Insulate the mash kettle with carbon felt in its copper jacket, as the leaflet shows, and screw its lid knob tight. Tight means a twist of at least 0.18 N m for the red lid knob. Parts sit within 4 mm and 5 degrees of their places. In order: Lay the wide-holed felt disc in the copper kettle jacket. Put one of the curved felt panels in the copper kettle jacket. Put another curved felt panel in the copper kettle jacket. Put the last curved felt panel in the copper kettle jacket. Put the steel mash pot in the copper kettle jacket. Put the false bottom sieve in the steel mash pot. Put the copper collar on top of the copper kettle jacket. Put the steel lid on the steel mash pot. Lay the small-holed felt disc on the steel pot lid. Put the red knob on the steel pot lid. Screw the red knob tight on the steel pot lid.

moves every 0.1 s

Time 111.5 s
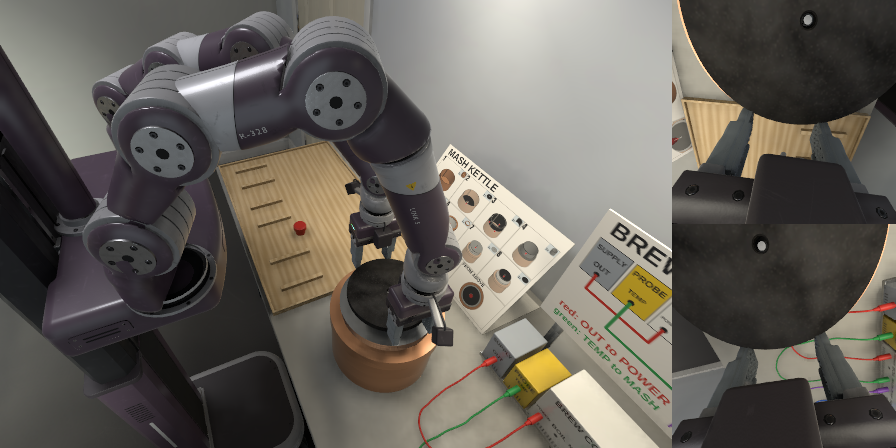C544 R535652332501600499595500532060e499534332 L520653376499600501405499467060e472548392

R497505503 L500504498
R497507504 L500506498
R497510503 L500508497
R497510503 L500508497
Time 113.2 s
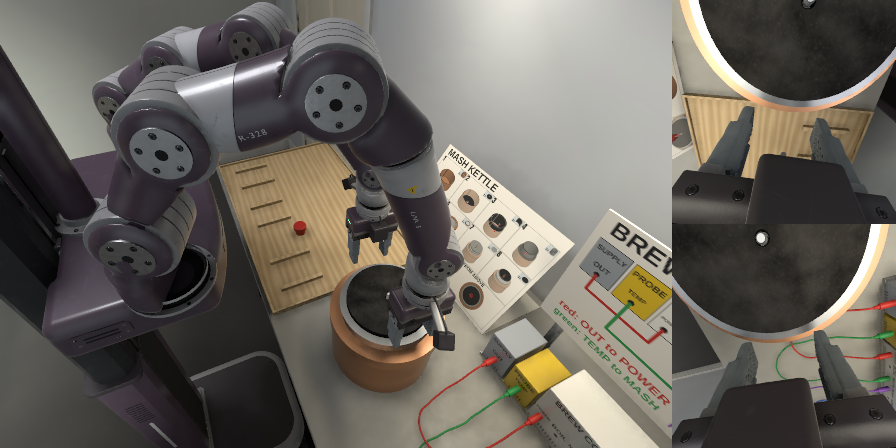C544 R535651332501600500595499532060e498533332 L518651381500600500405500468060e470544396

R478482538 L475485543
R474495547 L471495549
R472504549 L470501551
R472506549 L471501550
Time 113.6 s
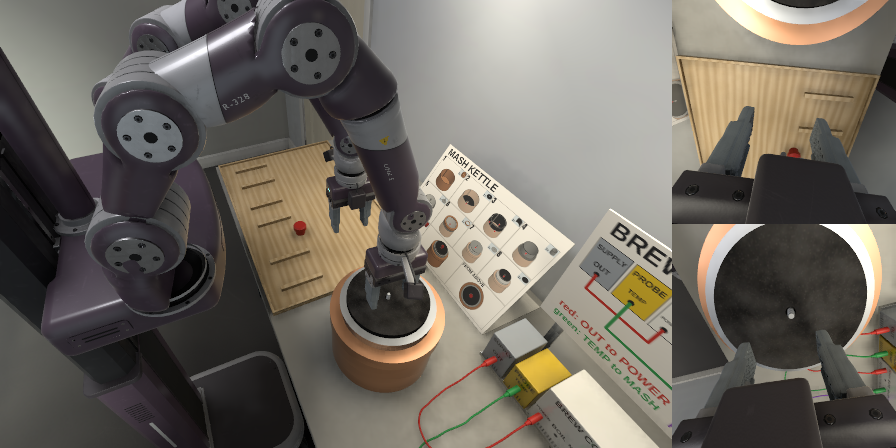C544 R525647350501600499595499532064e492528343 L508647400500600499405500468060e466534407

R471507549 L471500549
R471507550 L471500549
R471509549 L470500550
R472511548 L471500551
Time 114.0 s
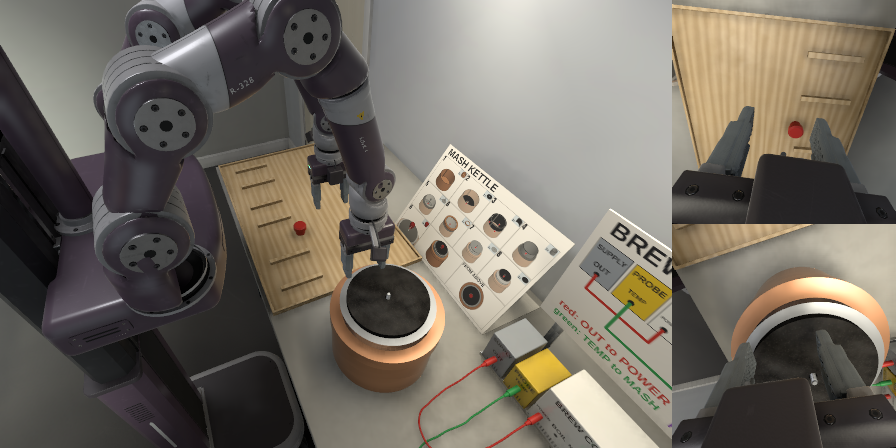C544 R515650370501600499595499532064e488530356 L497647421500600499405500468060e462529419

R472514548 L471501551
R472516547 L471501550
R472519545501501501500 L470501550
R473520545 L470501550
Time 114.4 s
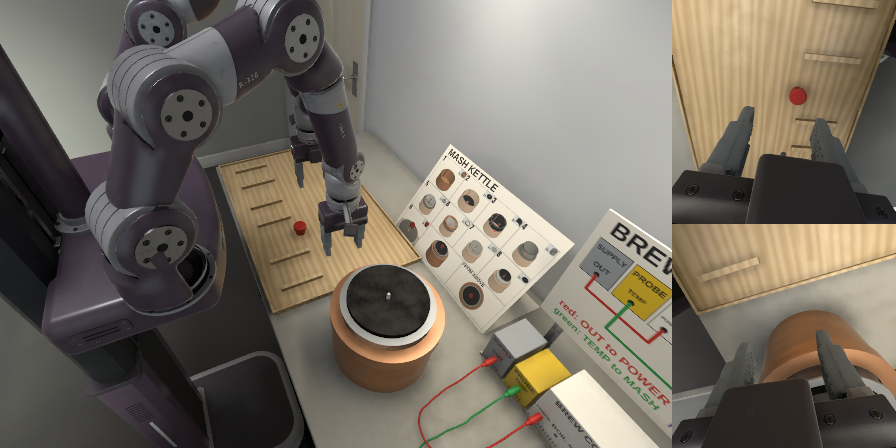C544 R504657390500600499595500531064e483536371 L485648442500600499405500468060e457527434

R474521545 L470501549
R474521545e493514518 L471501549e487500535
R474522545e484525531 L471500550e493500521
R474523545 L471500550e481502533
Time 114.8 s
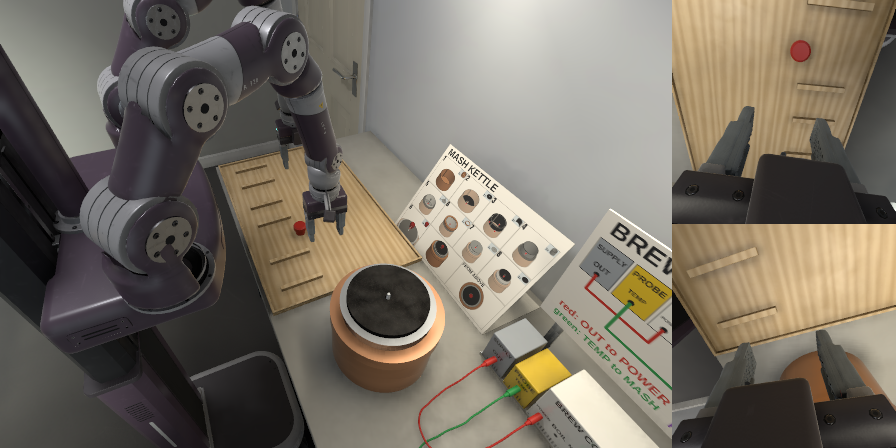C544 R494666409500600499595500531064e477545385 L474648463500600499405500468060e451527448

R475523545 L471500550e479504532
R475521545 L471500549e479505531
R474521544 L471501549e480508529
R474522542 L471501548e479509528
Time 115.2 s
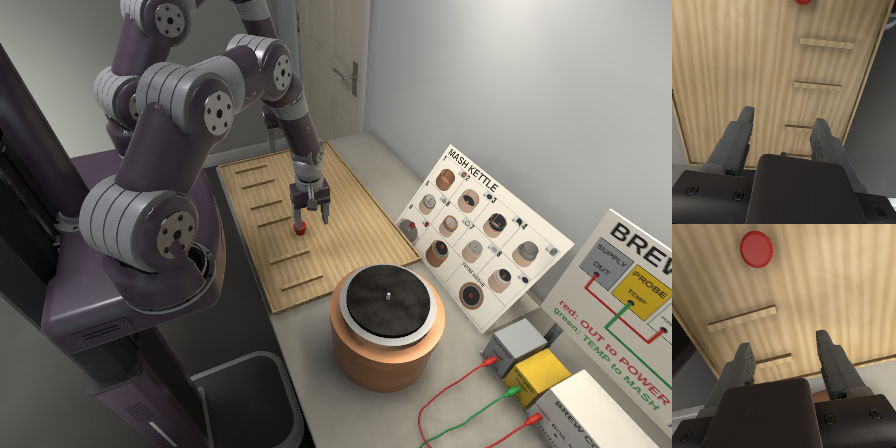C544 R484675429500600499595500531064e469558396 L462649484500600499405500468060e442529461

R475522540 L472501546e480509526
R478520537 L475500542e482509524
R483516528 L481500533
R489510518 L487500522
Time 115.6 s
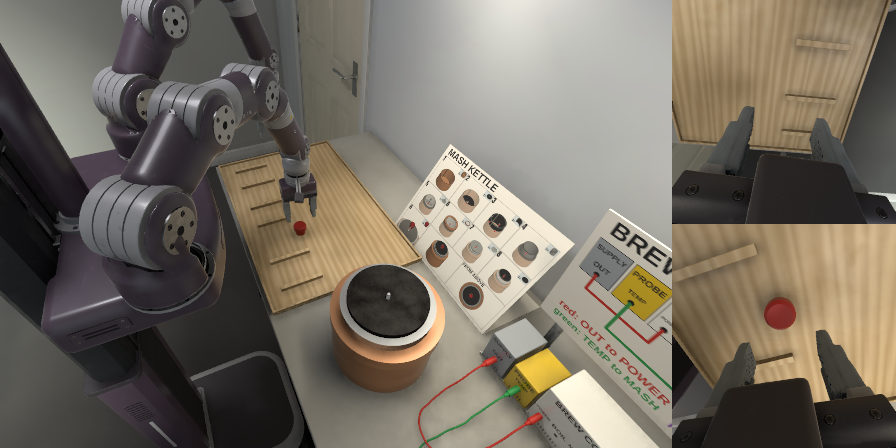C544 R475683444500600499595500531064e462571403 L453649502500600499405500468060e435532471

R494505508 L493499510
hold
hold
hold
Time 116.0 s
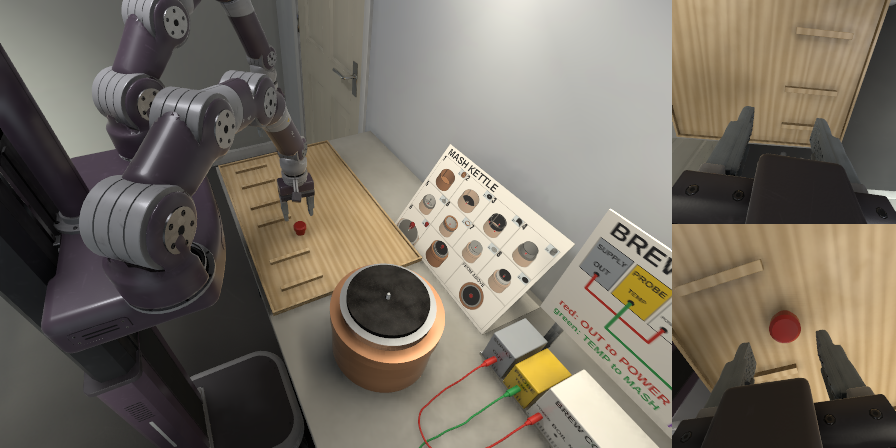C544 R474685446500600500595500531064e461573404 L451649504500600500405500468060e433532472

R500510499
R500521499
R500526498
R501525498
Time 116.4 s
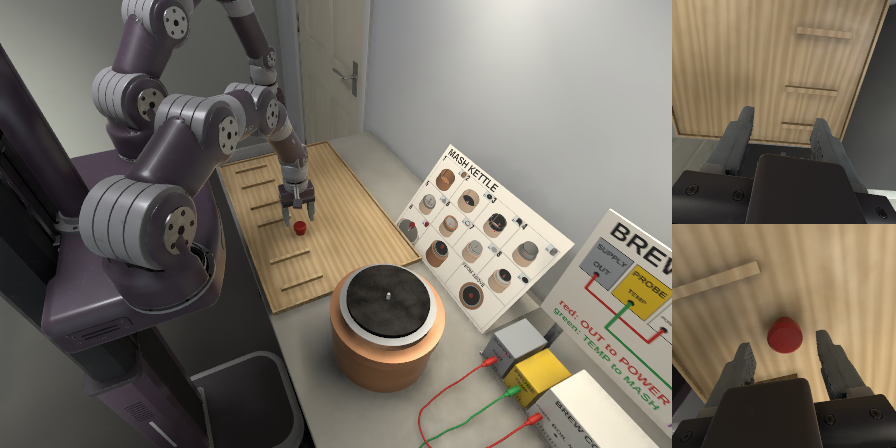C544 R474692446500600499595500531064e462580404 L451649505500600500405500468060e433533472

R500521499
R499516499
R499508499
hold
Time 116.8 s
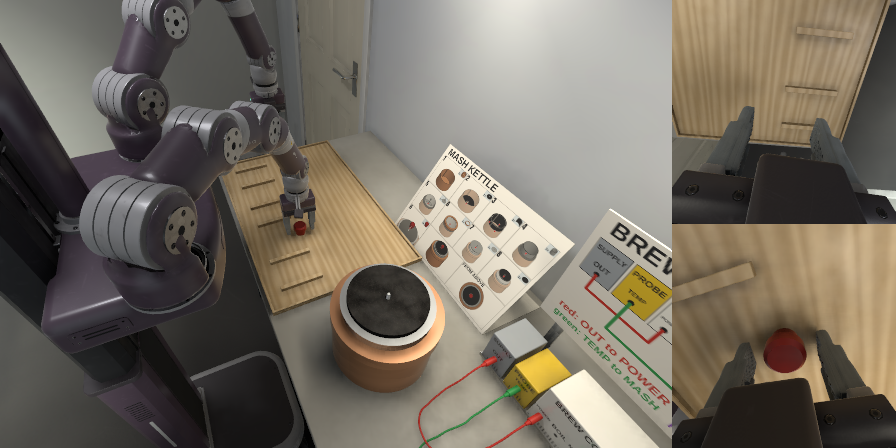C544 R474699446500600499595500531064e462588404 L451649505500600500405500468060e433532472

R500499499
R500499499500500500470
hold
R499499499
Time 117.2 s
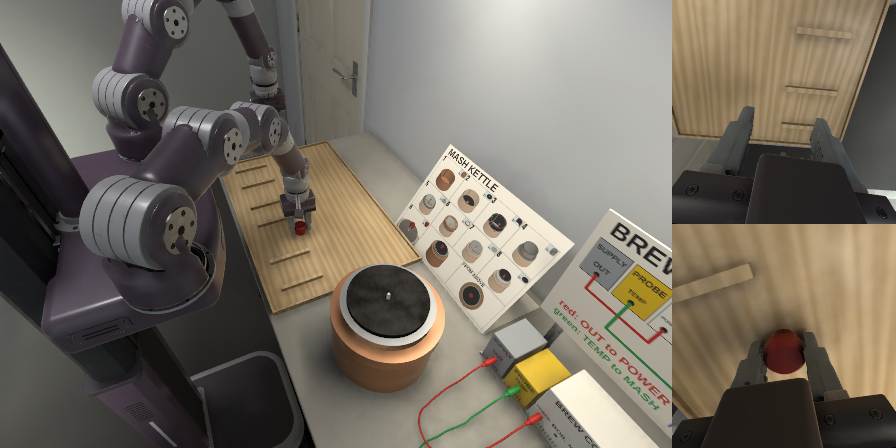C544 R474699447500600500595500531039e462588404 L451649505500600500405500468060e433532472

hold
hold
R500499498501500500493
R500499499501500500504
hold
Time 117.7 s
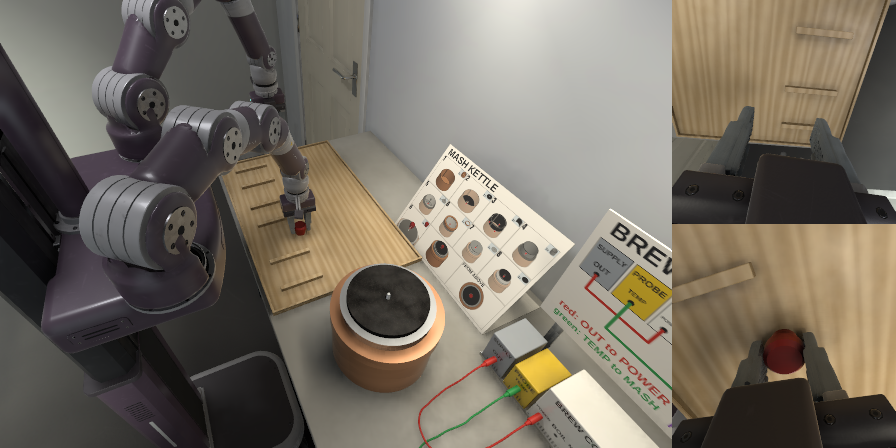C544 R474699447500600500595500531038e462588404 L451649505500600500405500468060e433532472

hold
hold
hold
R500489497
R502478494500498500500
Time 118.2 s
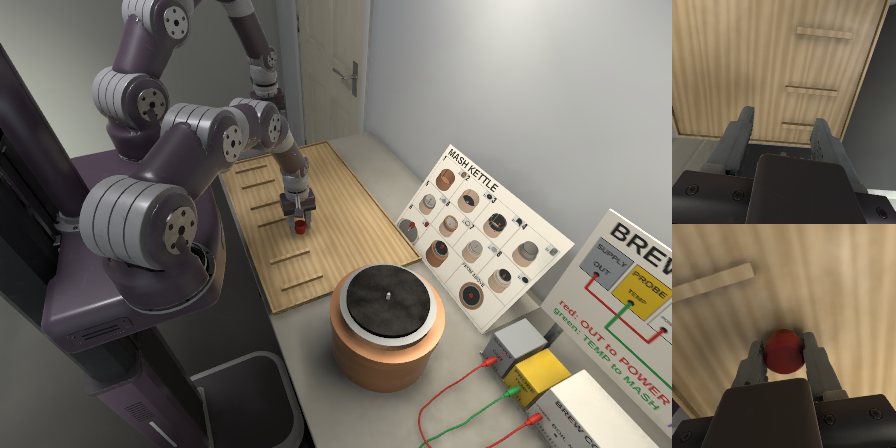C544 R474696446500600501595500531038e462586404 L451649505500600500405500468060e433533472

R508469484499494500500
R514465473499490500500
R520466463499487500500
R524470458499484500500
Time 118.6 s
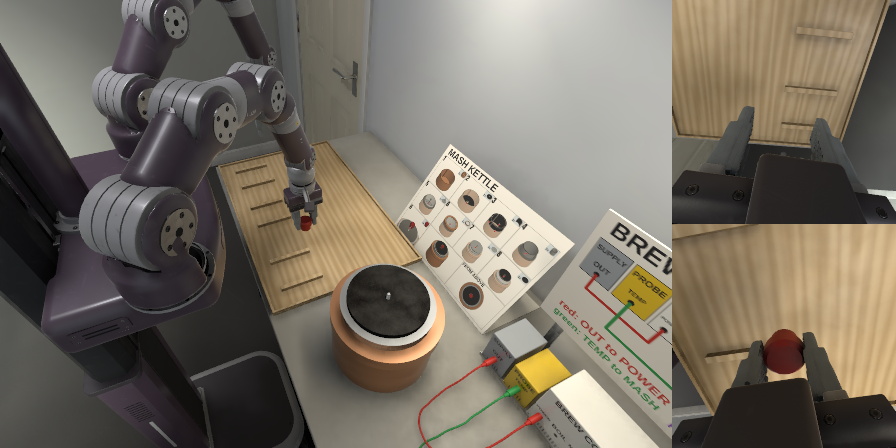C544 R481683435500600501589500546038e466569400 L451649505500600500405500468060e433533472

R526472456499483500500
R526472456499483500500
R525471455499483499500
R525471455499483499500
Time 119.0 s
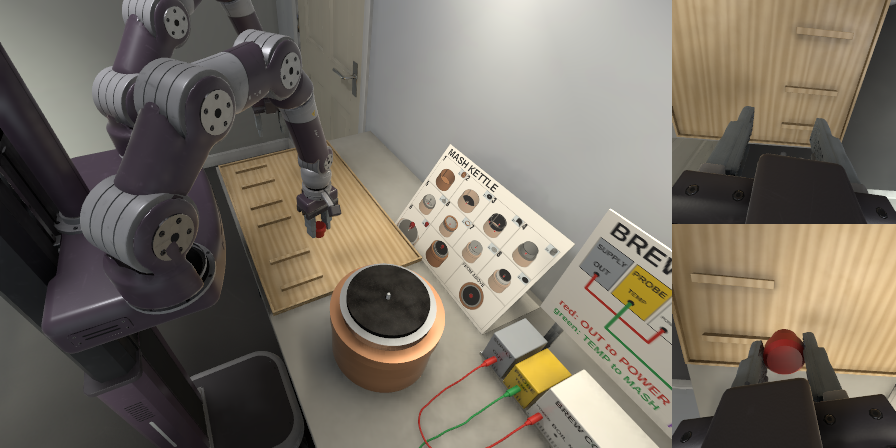C544 R491671417500600501575499566038e474554390 L451649505500600500405500468060e433533472

R525471456499483500500
R525471455499483500500
R525472455499483500500
R524472455499483500500
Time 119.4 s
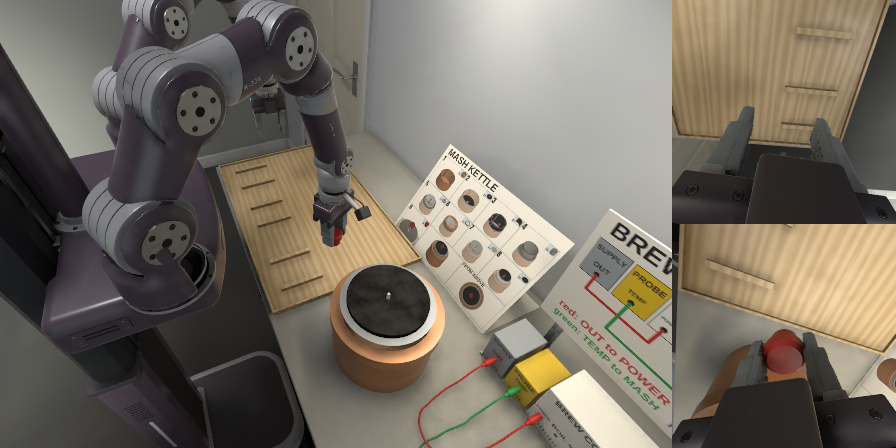C544 R502660399500600501557499582038e481541377 L451649505500600500405500468060e433533472

R525472456499483500500
R526473455499483499500
R527474454499483499500
R527475453499482500500
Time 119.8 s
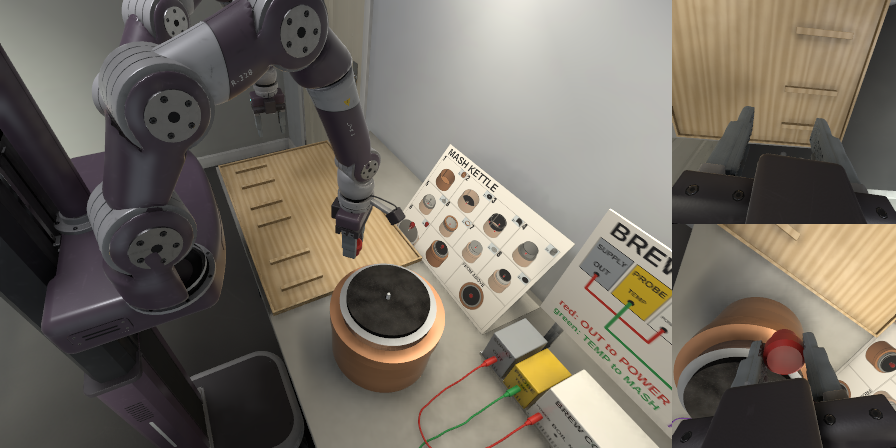C544 R512649381500600501535499594038e485531363 L451649505500600500405500468060e433533472

R527478453499482500500
R527481453499482500500
R526483454499483499500
R525486458499484499500
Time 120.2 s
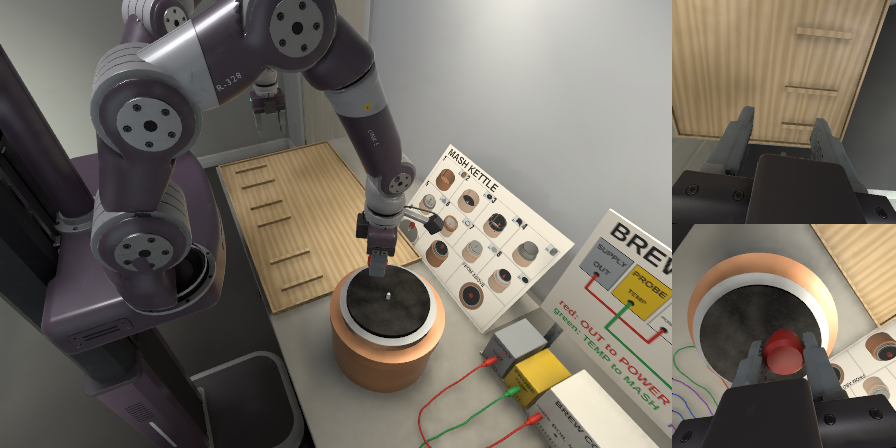C544 R523641362500600501510499599038e487526349 L451649505500600500405500468060e433533472

R518490467499487500500
R512493478499491500500
R506496489
hold
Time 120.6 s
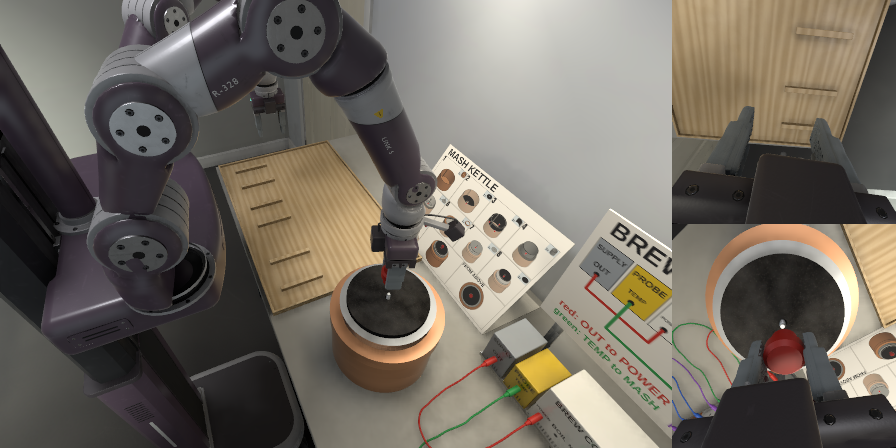C544 R528639354500600501499499600038e489525343 L451649504500600500405500468060e433533472

R499499498
hold
hold
hold
R500507498
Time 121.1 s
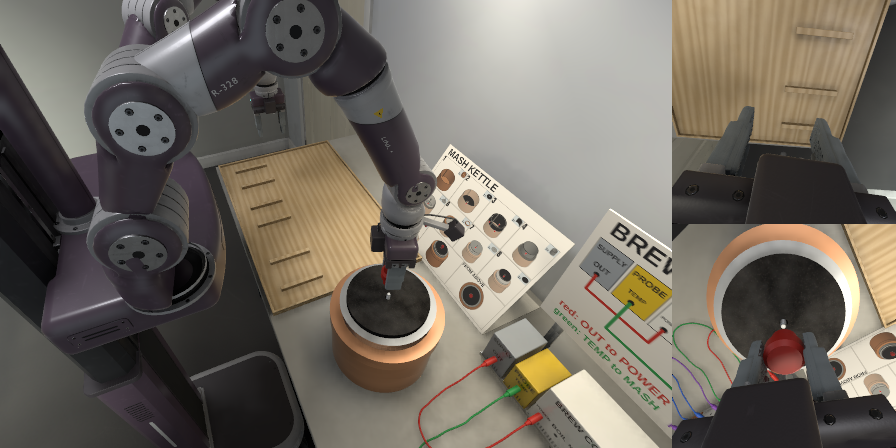C544 R528639354500600500499500600038e489525343 L451649504500600500405500468060e433533472

R501515498
R500517498
R500515499
R499511499
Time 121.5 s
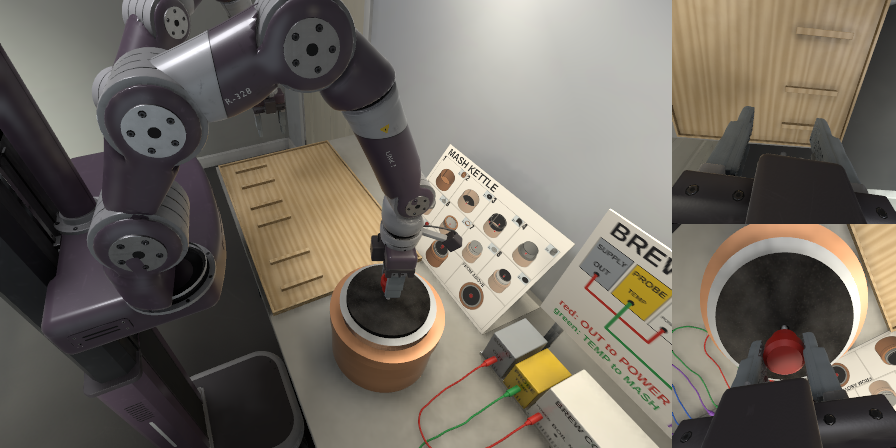C544 R528645354500600500499500600038e492529344 L451649505500600500405500468060e433533472

R499509499
R499508499
R499508499
R499507499
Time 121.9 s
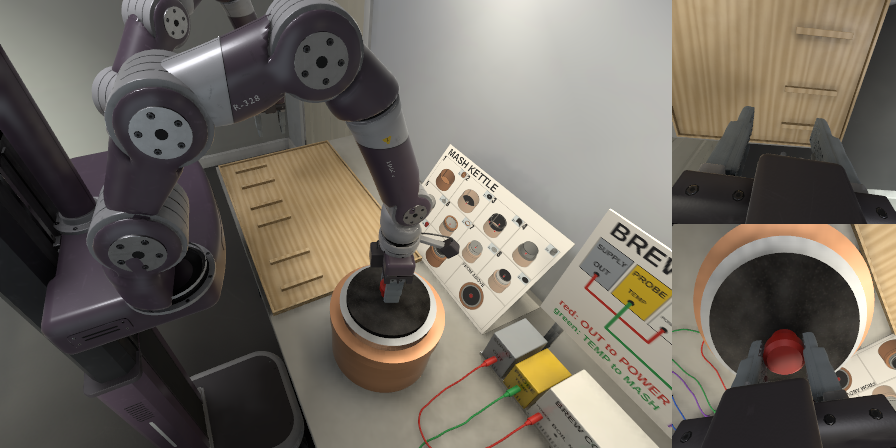C544 R528650354500600500499500600038e494532345 L451649504500600500405500468060e433533472

R500506499
hold
hold
R499501499500523500500
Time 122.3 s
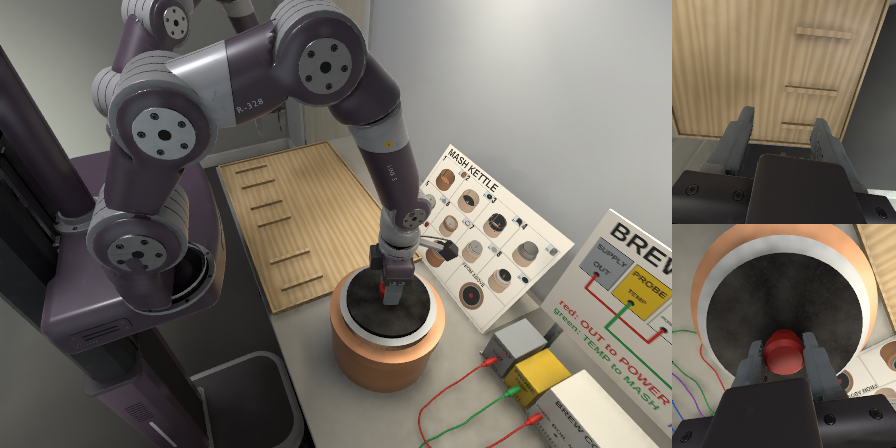C544 R528651354500600500499500600038e495533345 L451649505500600500405500468060e433533472

R499501499500546500500
R500501499500556500500
R500501499500557500500
R500501499500557500500
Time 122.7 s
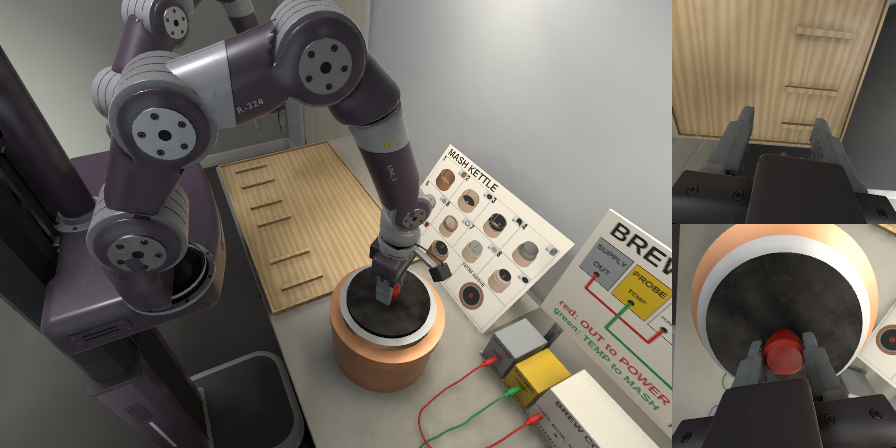C544 R528651354500600500566500575038e495533345 L451649505500600500405500468060e433533472

R500501499500557500500
R500501499500557500500
R500501499500557500500
R500501500500557500500
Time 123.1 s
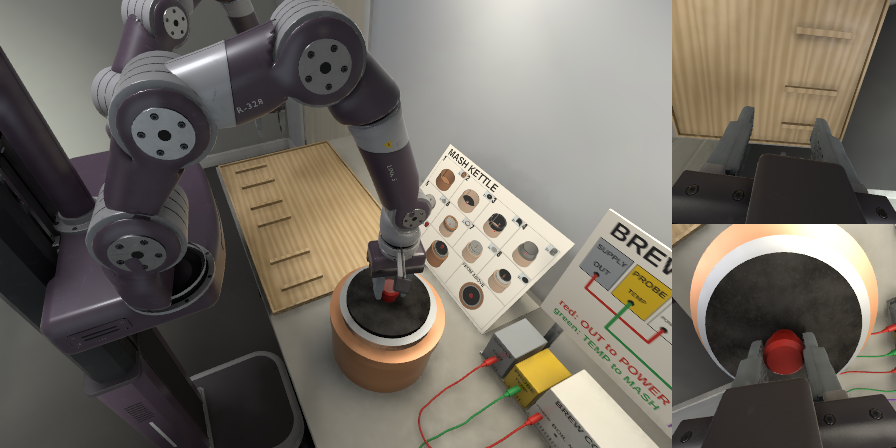C544 R528651354500600500599500513038e495533345 L451649505500600500405500468060e433533472

R500501500500557500500
R500501499500557500500
R500501499500557500500
R500501499500557500500
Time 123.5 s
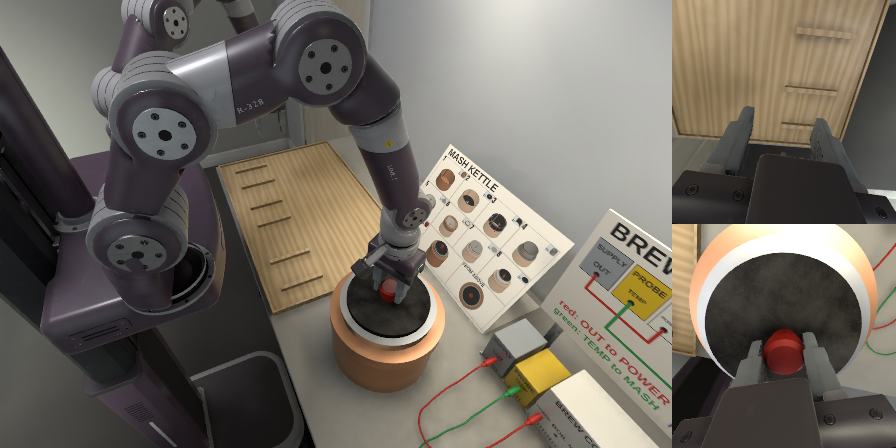C544 R528651354500600500570500428038e495533345 L451649505500600500405500468060e433533472

R500501499500557500500
R500501499500558500500
R500501499500557500500
R500501499500557499500
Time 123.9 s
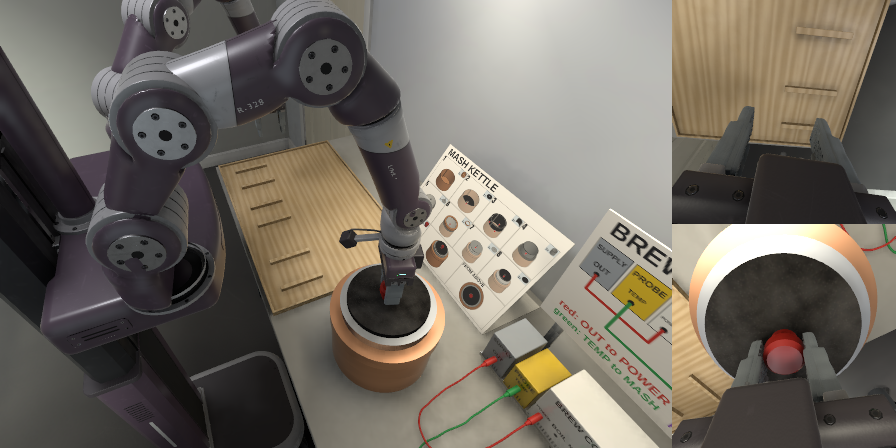C544 R528651354500600500494500400038e495533345 L451649505500600500405500468060e433533472

R500501499500557499500
R499501499500557500500
R499501499500557500500
R499501499500557500500
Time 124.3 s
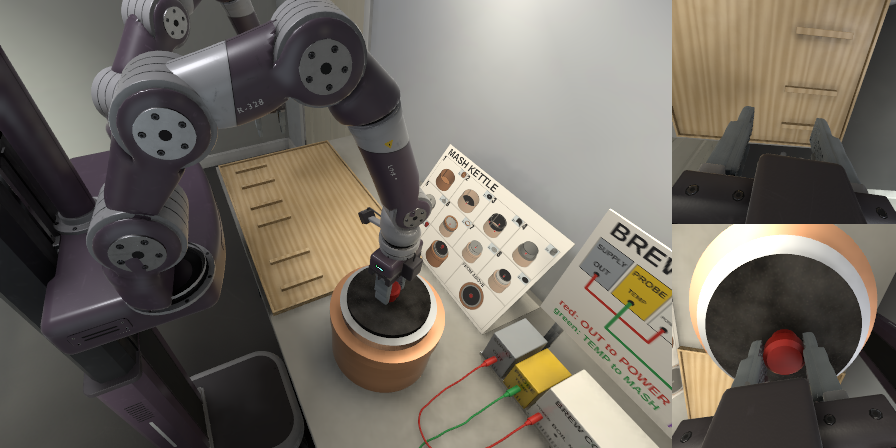C544 R528651354500600500423500437038e495533345 L451649505500600500405500468060e433533472

R500500499500557500500
R500500499500557500500
R499500499500557500500
R499500499500557499500
